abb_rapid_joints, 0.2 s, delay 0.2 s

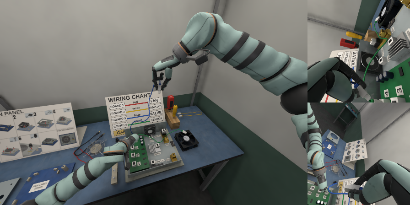R joints 102 48 -56 86 -90 87 137, 467 -7 476, 3 8 -100, 13 99 8, 0, tips 13 30 104, 13 48 106, 5 38 52. L joints 24 36 -38 119 20 -69 34, 491 129 119, 52 17 -84, -71 64 -31, 0, tips -3 -37 100, 15 -39 102, 5 -38 52. Torso joints 296. Base. Camera 123 4 643, 82 3 -57, 3 -100 0
T_ROB_R: MoveAbsJ [102.1,48.3,-55.8,85.7,-89.7,86.9,137.3], vmax, fine, tool0;
T_ROB_R: g_MoveTo 0.5;
T_ROB_R: Set_thumb [13.0,29.8,104.4];
T_ROB_R: Set_index [13.3,47.8,105.8];
T_ROB_R: Set_middle [5.4,37.9,52.4];
T_ROB_L: MoveAbsJ [23.8,35.9,-38.1,118.9,20.3,-69.4,33.7], vmax, fine, tool0;
T_ROB_L: g_MoveTo 0.0;
T_ROB_L: Set_thumb [-2.9,-36.6,100.3];
T_ROB_L: Set_index [15.4,-39.4,102.0];
T_ROB_L: Set_middle [5.5,-38.0,52.3];
Set_torso [296.1];
Set_base [0.0,0.0,0.0];

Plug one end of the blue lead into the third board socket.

T_ROB_R: MoveAbsJ [110.4,44.4,-56.9,75.3,-87.3,95.3,139.0], vmax, fine, tool0;
T_ROB_R: g_MoveTo 0.0;
T_ROB_R: Set_thumb [17.0,55.9,92.3];
T_ROB_R: Set_index [19.5,20.4,90.9];
T_ROB_R: Set_middle [5.4,37.9,52.3];
T_ROB_L: MoveAbsJ [37.8,30.4,-39.9,114.8,41.8,-93.9,30.7], vmax, fine, tool0;
T_ROB_L: g_MoveTo 0.3;
T_ROB_L: Set_thumb [14.2,-57.4,92.4];
T_ROB_L: Set_index [18.2,-22.7,92.3];
T_ROB_L: Set_middle [5.5,-38.0,52.1];
Set_base [0.0,0.1,0.0];
